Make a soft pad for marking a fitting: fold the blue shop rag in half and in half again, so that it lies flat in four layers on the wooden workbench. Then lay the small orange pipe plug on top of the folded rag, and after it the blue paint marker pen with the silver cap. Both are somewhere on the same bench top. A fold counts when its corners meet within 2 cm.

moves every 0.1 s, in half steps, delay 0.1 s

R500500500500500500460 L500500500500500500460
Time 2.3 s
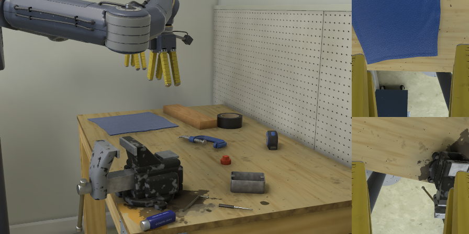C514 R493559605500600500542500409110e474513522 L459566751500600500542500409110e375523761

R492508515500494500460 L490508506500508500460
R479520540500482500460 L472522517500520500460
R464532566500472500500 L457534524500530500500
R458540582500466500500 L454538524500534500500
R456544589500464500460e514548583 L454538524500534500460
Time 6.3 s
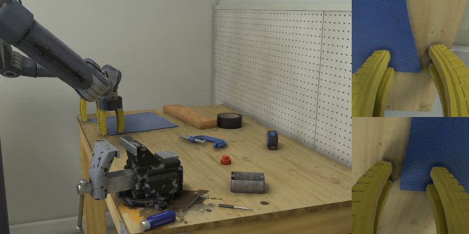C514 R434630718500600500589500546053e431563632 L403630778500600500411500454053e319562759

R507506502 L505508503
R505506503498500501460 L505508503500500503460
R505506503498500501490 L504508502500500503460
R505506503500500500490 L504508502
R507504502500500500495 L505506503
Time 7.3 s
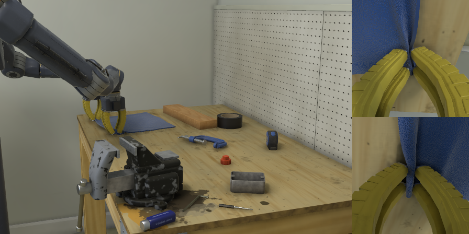C514 R437631720501600500589499546008e431561634 L406631780500600500411500454002e323562759

R502504499500500500493
R502504499500500500493
R496492493500500500494 L495492497
R487470488 L488472489e481492506
R475462471 L475464471
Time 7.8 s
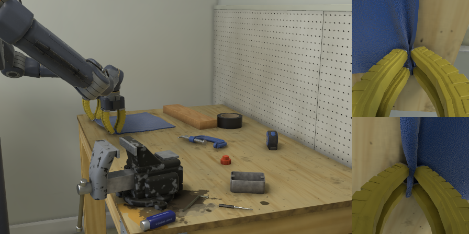C514 R437629719501600500589499546007e431562634 L405629779500600500411500454002e322562759

R461470452 L459470450
R451482434 L449482436
R447488430498502501500 L448488431
R445490431 L445488434
R445488437 L443486438e443486502
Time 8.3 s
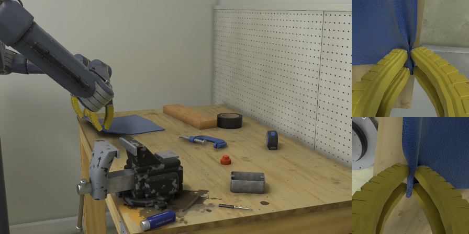C514 R425623705501600501589499545005e436569620 L394623765500600501411501454002e309559761

R447488448497500503490 L448486450
R456490462 L457488463
R473492478 L473492478
R489496491
hold
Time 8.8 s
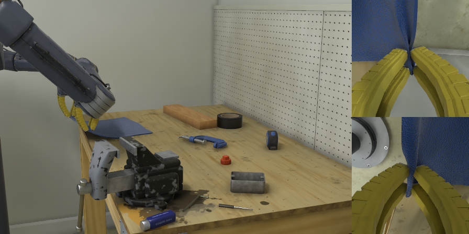C514 R414620694500600501589500545003e438573612 L383620754500600501411500454002e297555762

hold
hold
R516482510 L516482510
R536464519e516476515 L536464519
R555454529e521466521 L555454529
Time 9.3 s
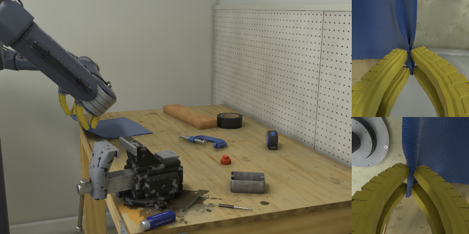C514 R416617696500600500589500545003e439572613 L385618756500600500411500454002e299554763

R567456534e523462523 L564456534
R575472541e515468527 L575472538
R578492541 L579494542
R578516541 L579516542
R578532541 L577532539
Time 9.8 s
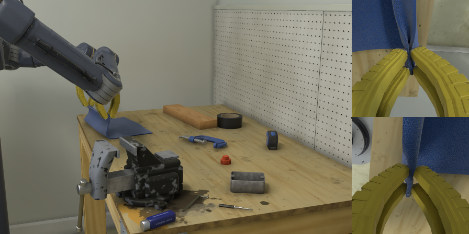C514 R435611705499600499589501545003e443563620 L404611766500600500411499454002e316554765

R573544538 L573542538e576534471
R567546534 L567546534
R552544526 L552546526
R536538519 L534538518
R518522508 L516522510
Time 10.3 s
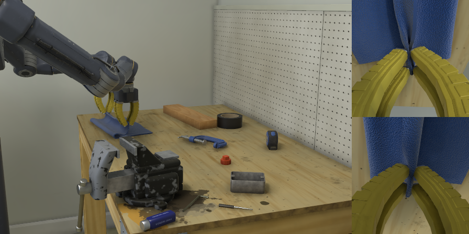C514 R452622714499600499589501545003e440558629 L421622774499600499411499454002e336561758

R505508503
hold
hold
hold
hold
hold
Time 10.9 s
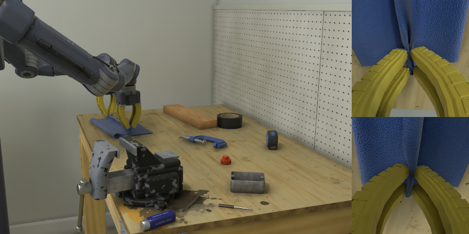C514 R454623715500600500589500545003e439558630 L423624775500600500411500454002e338562756

hold
R515504505500498500500 L514504504
R530506511 L527506506
R537506512 L533508508
R536506511 L531508508500498500500
R536506511502498499500 L529506506
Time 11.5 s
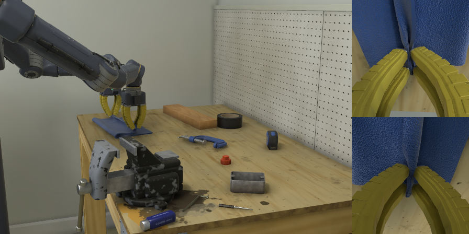C514 R460625716499600500589501546003e438555633 L428625776500600500411500454002e344562755

R532506509502498499536 L525506505500500500538
R518502505 L515502502
R505502503
L500502500
hold
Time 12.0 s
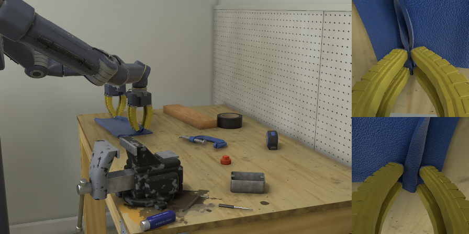C514 R465626718500600500588500547028e438550638 L432626777500600500412500453007e350561753

hold
hold
hold
R504500502 L503498503
R520498511502500499500 L519496513
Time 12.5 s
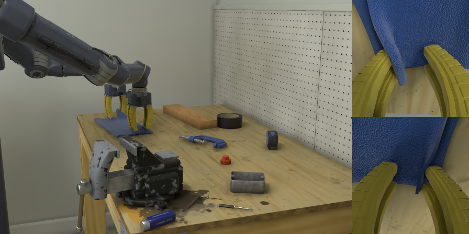C514 R465626718500600500588500547039e438550638 L432626777500600500412500453039e350561753

R537490521 L537492521
R541468523503500497500 L542470521
R534448521505500496500 L537448518
R525442513 L526440515
R516450510500500500500 L515450508
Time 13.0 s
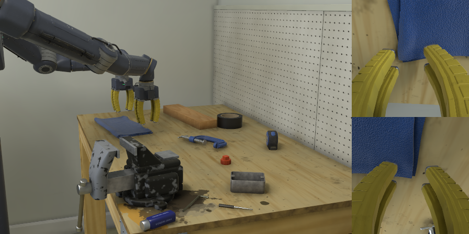C514 R474618723502600503588497547039e437541645 L441618782500600500412500453039e359556753

R508470503 L507470505
hold
hold
hold
R517496477500500500517 L496502498500484500517
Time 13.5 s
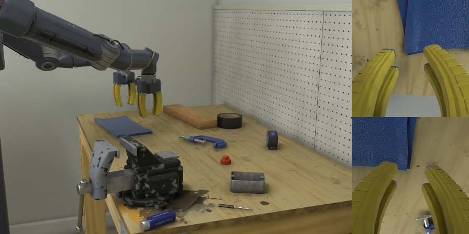C514 R475613723501600503588498547039e439538645 L443613783500600500412500453039e361553754

R534492451 L490504495500468500500
R552488428 L486504493500454500500
R557484419 L482506495500446500500
R561484412e560520413 L479506494500440500500
R561484412 L482504492500440500500
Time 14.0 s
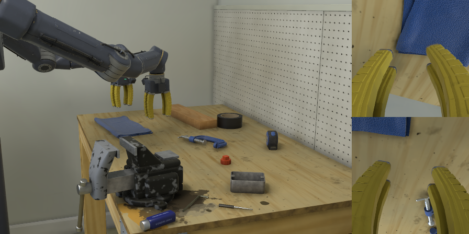C514 R486610707502600503588497547057e450545629 L439614782500600500435500424052e358555755

R560484413 L481506493500442500500
R560486413498500501500 L481506493500442500500e480514499
R561486412 L481506493500440500500
R563486411 L481506493500440500500
R561490412 L481504493500440500500
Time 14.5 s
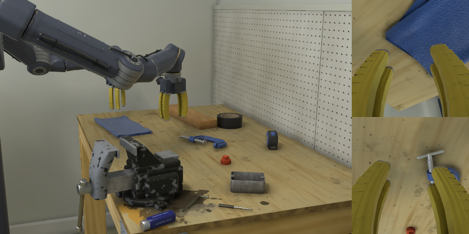C514 R503605684502600502588497547057e462548607 L434616780500600500485501401057e352558755

R563494414499500498500 L481506493498440501500
R563498414 L482506495498442501500
R561502412 L483506493500446500500
R561506412 L485506495500456500500
R563508411 L489504496500468500500
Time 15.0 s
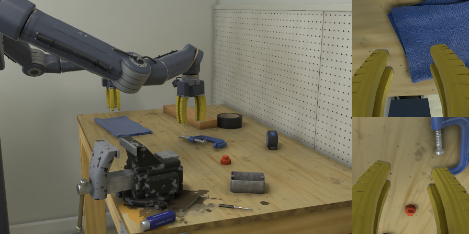C514 R519605660502600502588497547057e468548589 L429617778500600500536500407057e346560756

R561510412 L496500498500482500500
R561510412
R561512412497500500500
R561512412
R560510413
